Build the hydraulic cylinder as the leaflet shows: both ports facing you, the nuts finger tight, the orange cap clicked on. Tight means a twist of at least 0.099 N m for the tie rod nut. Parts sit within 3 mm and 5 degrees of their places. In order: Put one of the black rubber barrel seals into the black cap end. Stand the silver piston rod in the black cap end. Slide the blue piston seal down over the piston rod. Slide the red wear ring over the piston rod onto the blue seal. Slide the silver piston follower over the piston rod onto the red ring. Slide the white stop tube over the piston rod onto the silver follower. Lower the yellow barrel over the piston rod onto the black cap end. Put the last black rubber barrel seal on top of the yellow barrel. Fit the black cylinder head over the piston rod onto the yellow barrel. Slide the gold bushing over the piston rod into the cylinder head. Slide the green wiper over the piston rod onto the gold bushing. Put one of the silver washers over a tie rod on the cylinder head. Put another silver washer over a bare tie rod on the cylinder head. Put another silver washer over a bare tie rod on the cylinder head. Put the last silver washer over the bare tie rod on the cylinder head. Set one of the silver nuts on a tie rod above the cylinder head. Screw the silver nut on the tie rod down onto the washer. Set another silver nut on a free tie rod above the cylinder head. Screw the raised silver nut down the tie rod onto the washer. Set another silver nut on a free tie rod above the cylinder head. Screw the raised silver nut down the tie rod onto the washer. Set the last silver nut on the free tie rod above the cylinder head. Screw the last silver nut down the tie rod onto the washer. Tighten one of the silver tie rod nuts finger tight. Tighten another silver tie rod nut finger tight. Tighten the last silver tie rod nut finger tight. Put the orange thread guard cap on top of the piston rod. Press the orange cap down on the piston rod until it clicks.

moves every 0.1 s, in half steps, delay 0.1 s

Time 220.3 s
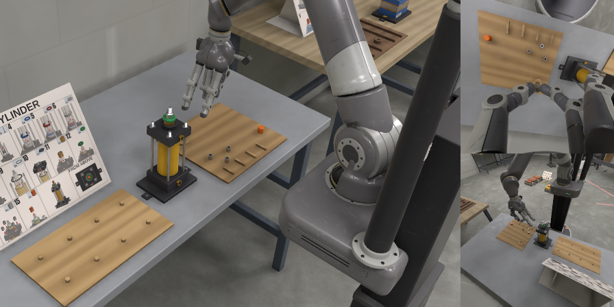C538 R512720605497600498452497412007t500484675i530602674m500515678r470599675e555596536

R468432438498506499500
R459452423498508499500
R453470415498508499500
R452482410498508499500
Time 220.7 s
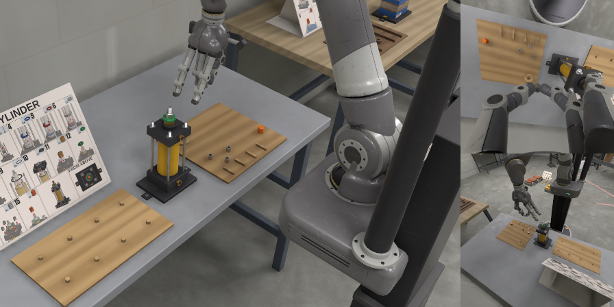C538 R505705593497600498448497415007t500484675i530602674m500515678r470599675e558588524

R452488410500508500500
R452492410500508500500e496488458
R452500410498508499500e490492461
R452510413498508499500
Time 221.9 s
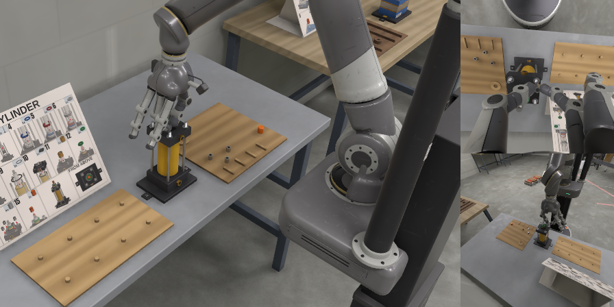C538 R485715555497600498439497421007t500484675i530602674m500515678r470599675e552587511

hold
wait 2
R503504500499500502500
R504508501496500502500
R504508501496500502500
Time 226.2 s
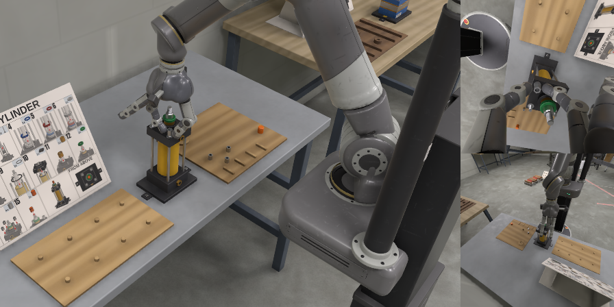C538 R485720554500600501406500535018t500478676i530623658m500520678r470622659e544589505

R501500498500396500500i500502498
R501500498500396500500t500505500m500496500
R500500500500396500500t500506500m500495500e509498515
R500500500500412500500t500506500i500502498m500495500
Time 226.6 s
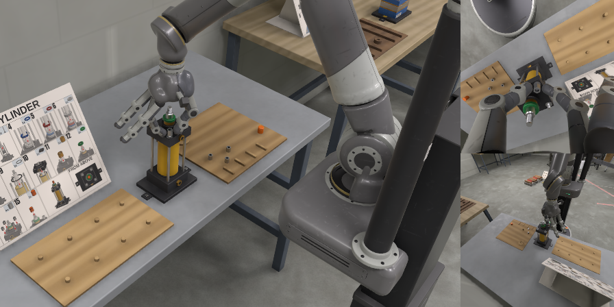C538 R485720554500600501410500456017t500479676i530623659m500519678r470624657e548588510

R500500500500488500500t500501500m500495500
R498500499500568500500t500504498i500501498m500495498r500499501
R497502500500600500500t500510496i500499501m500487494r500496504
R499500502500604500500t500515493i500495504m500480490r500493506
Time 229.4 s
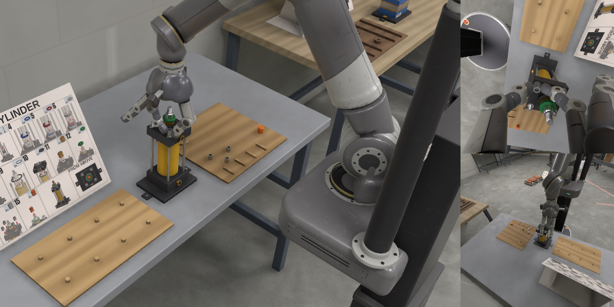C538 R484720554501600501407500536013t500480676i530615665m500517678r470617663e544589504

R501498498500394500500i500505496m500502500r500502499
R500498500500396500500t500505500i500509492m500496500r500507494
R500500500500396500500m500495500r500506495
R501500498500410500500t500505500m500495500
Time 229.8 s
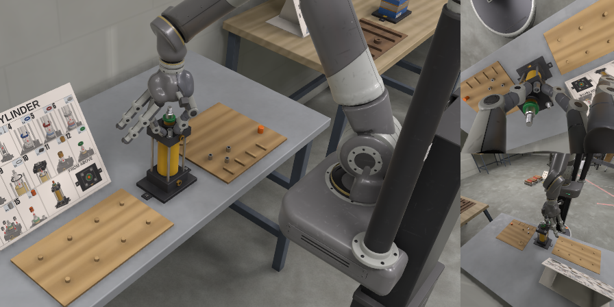C538 R485720554500600501410500456016t500478676i530619662m500518678r470621661e547588509

R500500500500486500500t500501500m500498500
R500500500500568500500t500506498i500503497m500492497r500499501
R500500500500600500500t500511495i500499500m500483492r500495504e482502475
R499500502500606500500t500515493i500495504m500478489r500491508
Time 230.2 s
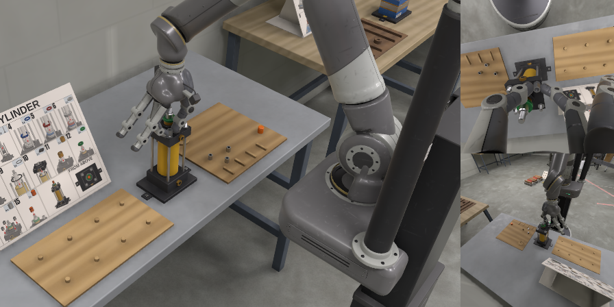C538 R485720554500600501416500445010t500481676i530620661m500514678r470625657e548588510

R499500502500606500500t500514494i500494505m500479490
R502498501500604500500t500511496i500498502m500484493
R502498501500604500500t500503499i500502498m500495498r500502498
R502500501500598500500t500499500i500504497m500501500r500505496
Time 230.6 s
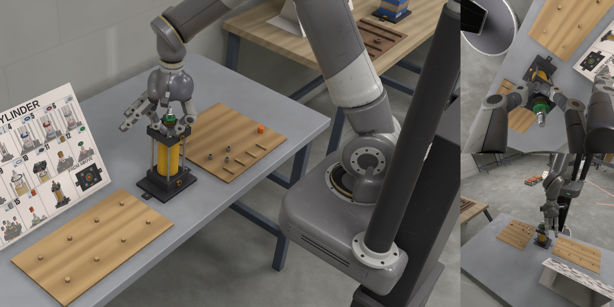C538 R485720554500600501403500524007t500483675i530613667m500513678r470616664e544589505

R502500501500560500500t500497500m500502500
Rt500496500m500503500
Rt500496500m500503500
Rt500498500
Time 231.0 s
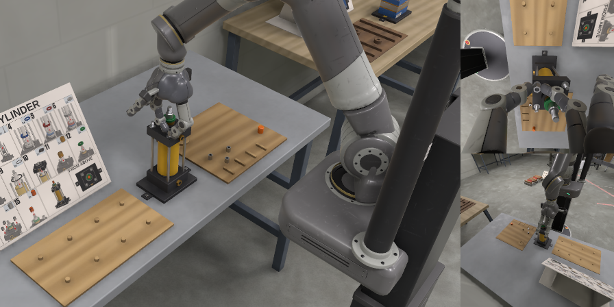C538 R484720555501600500425500566013t500480676i530616665m500516678r470621660e542590503

R500500500500492500500i500504497m500502500r500501499
R500500500500454500500i500506495m500502500r500502498
R500498500500414500500i500506495r500503497
R500498500500398500500i500505495r500504496
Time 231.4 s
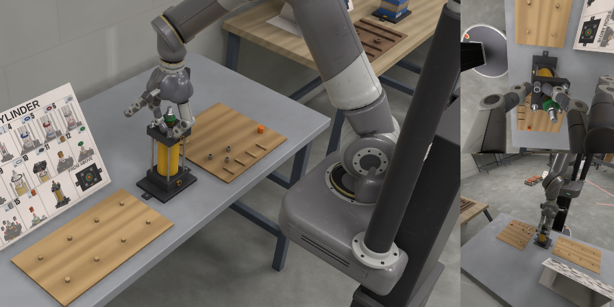C538 R484720555501600501415500553017t500478676i530619662m500519678r470621660e543590504

R500500497500396500500i500504497r500505496e511496514
R500500497500396500500i500503497
R500500497500396500500t500504500m500496500r500503497
R502500501500396500500t500505500m500495500
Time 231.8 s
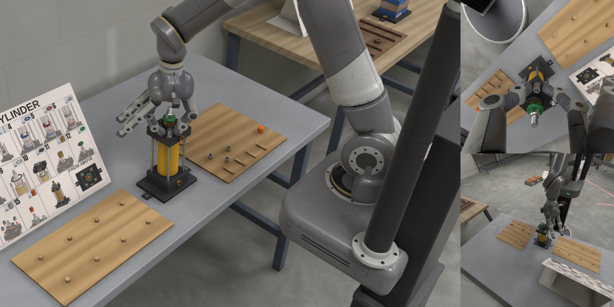C538 R485720554500600501403500475018t500478676i530623659m500520678r470624658e546589508

R502500501500410500500t500505500m500495500
R500500500500486500500t500499500m500495500
R498500499500568500500t500503499m500496498
R497500500500602500500t500508497i500495504m500488495r500495504
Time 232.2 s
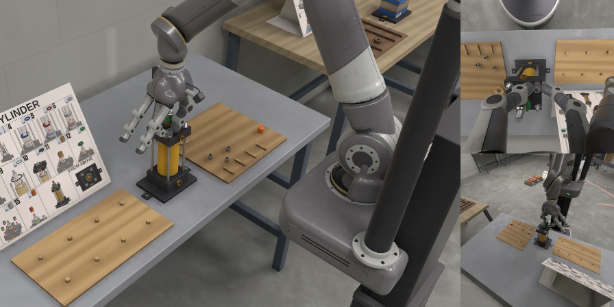C538 R485720554499600501428500431012t500481676i530625657m500516679r470625657e548588511

R500500503500606500500t500514495i500493506m500482492r500493506
R502500501500606500500t500515494i500492506m500481491r500493506e483504473
R502500501500604500500t500510496i500496503m500486494
R502500501500604500500t500503499i500502499m500495498r500501499
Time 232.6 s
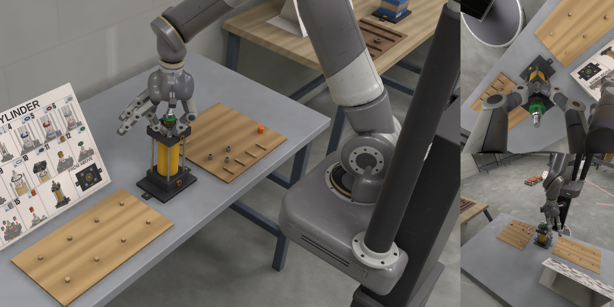C538 R485720554500600501400500505007t500483676i530618662m500514677r470619662e545589506

R502498501500590500500t500498500i500505496m500501500r500504496
R500498500500512500500t500497500m500502500
R500500500500432500500t500496500m500503500
R500500500500400500500t500496500i500500499
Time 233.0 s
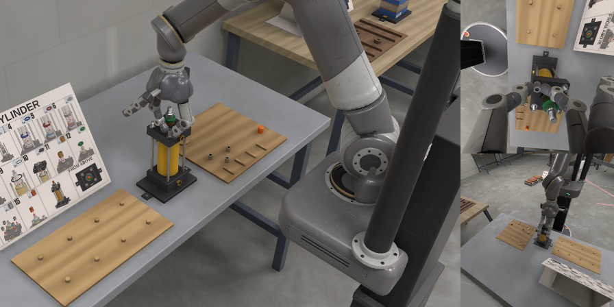C538 R484720554501600501415500553011t500481676i530619662m500516678r470620660e543590504

R500500500500394500500t500498500i500500499
R500500497500394500500t500499500i500500499m500501500r500501500
R501500498500396500500t500504500i500511491m500497500r500503498
R503500500500396500500t500505500m500496500e511498514
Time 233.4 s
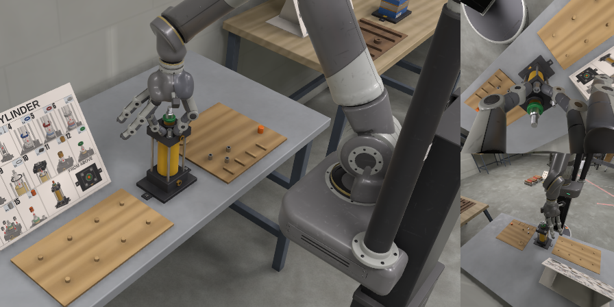C538 R485720554500600501403500475016t500478676i530612667m500518678r470622659e546589509

R501500498500410500500t500505500m500496500
R498500499500486500500t500505500m500501500
R499500502500568500500t500503498i500501499m500495498
R499500502500602500500t500508496i500497503m500487494r500494505
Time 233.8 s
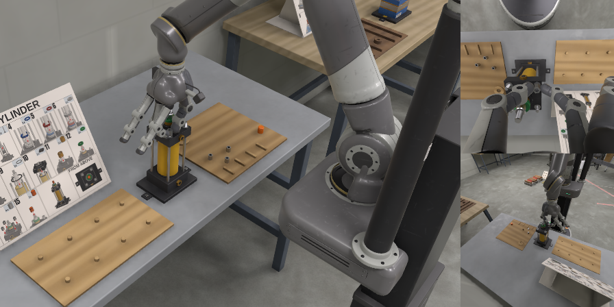C538 R485720554500600501428500431011t500482676i530624657m500516678r470624657e548588511

R500500500500606500500t500512494i500493506m500479491r500493506
R500498500500604500500t500513494i500492506m500480491r500492506
R502498501500606500500t500509496i500496504m500485494r500496503
R502498501500604500500t500503499i500503498m500495498r500502499e483504473
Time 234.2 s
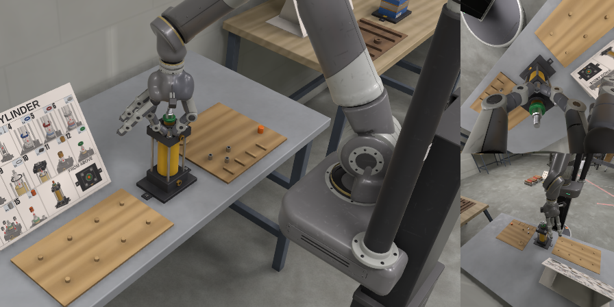C538 R485720554500600501400500504007t500483675i530618663m500514677r470618663e545589507

R502498501500588500500t500499500i500506495m500501500r500505496
R500498500500514500500t500497500m500502500
R500500500500434500500t500497500m500503500r500502498
R500500500500400500500
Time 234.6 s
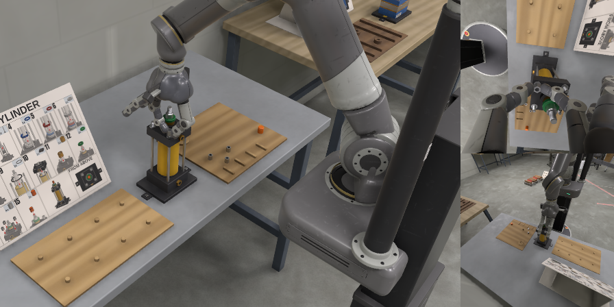C538 R484720554501600501415501552011t500481675i530621660m500516677r470618663e543590503

R500500497500394500500r500507494
R500500497500394500500r500505496
R500498500500396500500t500503501i500502498m500497501r500506495
R500500500500396500500t500504501
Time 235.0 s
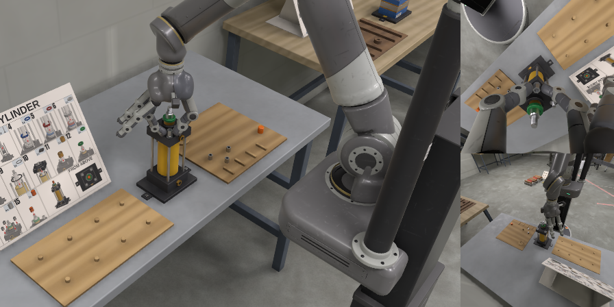C538 R485720554500600501403500475015t500479675i530622659m500518677r470621660e546589509

R501500498500410500500t500504500m500496500
R501500498500486500500t500500499m500495500e500500497
R500500500500566500500t500504498m500495498r500501499
R497500500500600500500t500509497i500496504m500487495r500498502
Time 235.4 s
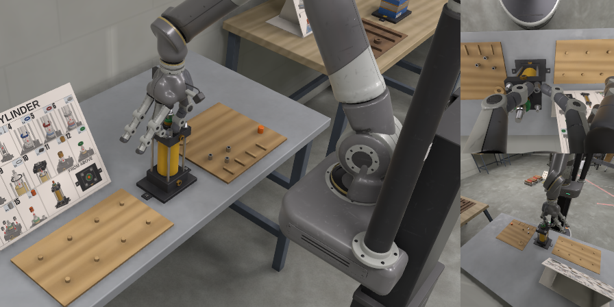C538 R485720554500600501428500431011t500481676i530624657m500516679r470623658e548588511

R499500502500606500500t500515495i500493506m500481491r500494505
R500500503500606500500t500515494i500493506m500480490r500491507
R500500503500606500500t500511496m500485493r500494505
R500500503500604500500t500503499i500502498m500495498r500504497e483504473
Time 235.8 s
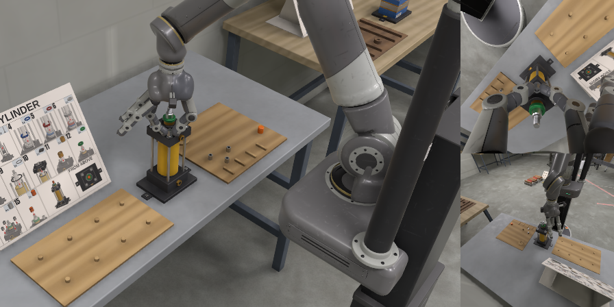C538 R485720554501600501400501504007t500483676i530619662m500514678r470616664e545589507

R502498501500596500500t500498500i500505496m500501500r500509493
R502498501500560500500t500497500m500502500
Rt500496500m500503500
R502500501t500496500m500503500
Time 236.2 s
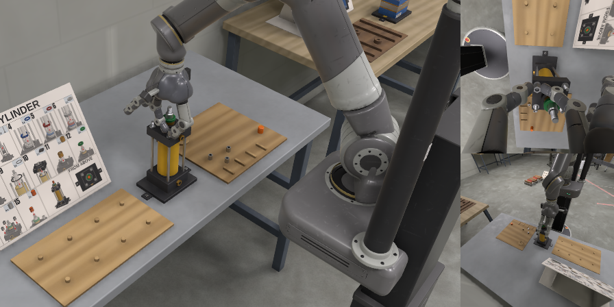C538 R484720554501600500424501565011t500481676i530622659m500516678r470620661e542590502

Rr500501499
Rt500499500i500501499m500502500r500502498
Rm500502500r500503497
R500500500500476500500i500502498
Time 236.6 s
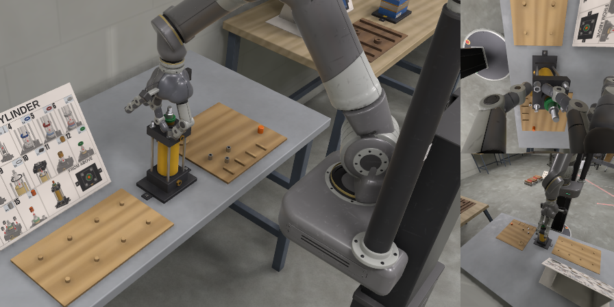C538 R485720555501600500424501566018t500478676i530623659m500519678r470620661e542590502

R500500500500432500500r500505496
R500500500500404500500
R500500500500396500500
R501500498500394500500
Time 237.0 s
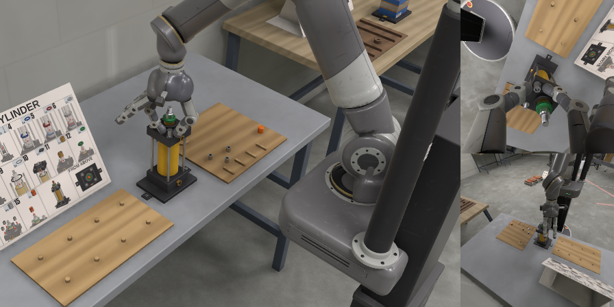C538 R485720554501600501401501516019t500478676i530625657m500520678r470624658e544589506

R501500498500396500500
R501500498500396500500t500505500m500495500
R501500498500396500500
R500500500500444500500t500505500m500495500
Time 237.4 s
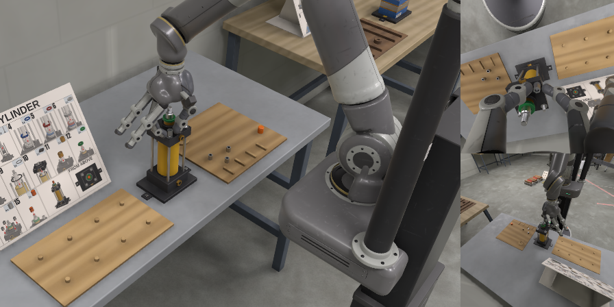C538 R485720554500600501421501438015t500480676i530625657m500518678r470625657e548588510

R499500502500532500500t500501500m500495500e492502488
R497500500500590500500t500503499m500495498r500499501
R497500500500604500500t500508497i500495505m500487494r500496504
R502500501500606500500t500514494i500493506m500481491r500493506
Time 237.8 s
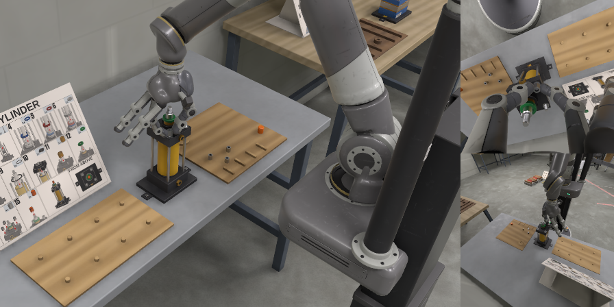C538 R485720554500600501407501464009t500481676i530625657m500514678r470625657e547589509

R502500501500606500500t500515494i500493506m500480491r500491507
R502498501500604500500t500507497i500499501m500490496r500499501
R502498501500604500500t500499500i500505496m500500501r500507494e483504473
R502498501500556500500t500497500m500502500r500508494
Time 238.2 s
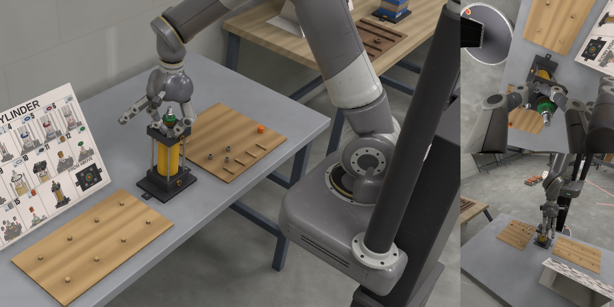C538 R485720554501600501410501544008t500483676i530620662m500514678r470615665e544589505

R500498500502468501500t500496501m500502500r500507494
R500500500500412500500t500495500m500503499
R503500500500394500500
R500500497500392500500t500498500m500502500
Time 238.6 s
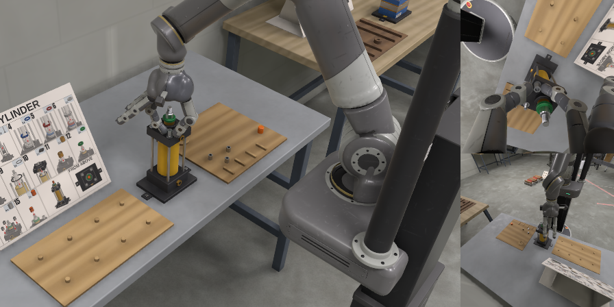C538 R485720555501600501401500516016t500478676i530623658m500518678r470624658e544589505

R500500497500396500500
R500500500500396500500t500505500i500501499m500496501r500501499
R502500501500396500500m500496500
Rt500505500i500501499m500495500
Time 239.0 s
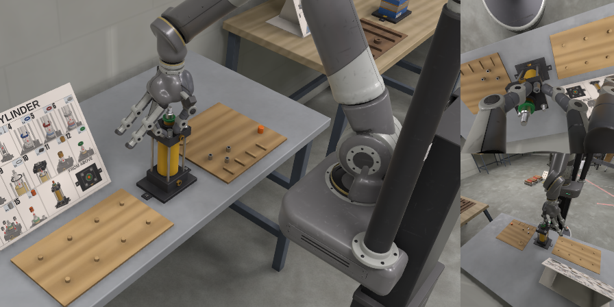C538 R485720554500600501421500439014t500479676i530623658m500517678r470624658e548588510

R500500500500532500500t500505500m500499500
R497500500500590500500t500504498i500501499m500491497r500500499e484502479
R497500500500606500500t500509496i500497502m500483493r500497503
R500500500500606500500t500513494i500493506m500477489r500493506
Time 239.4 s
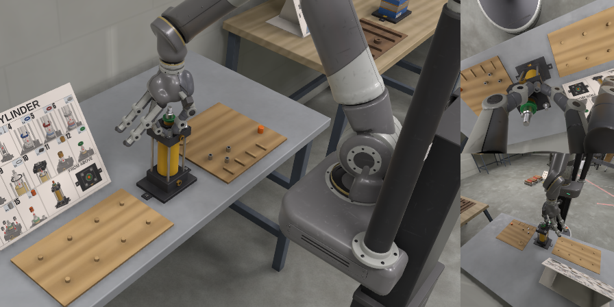C538 R485720554500600501407500464009t500482676i530622659m500514678r470621660e547588510

R502500501500604500500i500492506m500480490r500492506
R502500501500604500500t500506498i500499500m500490496r500497502
R503498500500604500500t500499500i500506495m500500501r500504497
R501498498500556500500t500498500m500502500r500505496
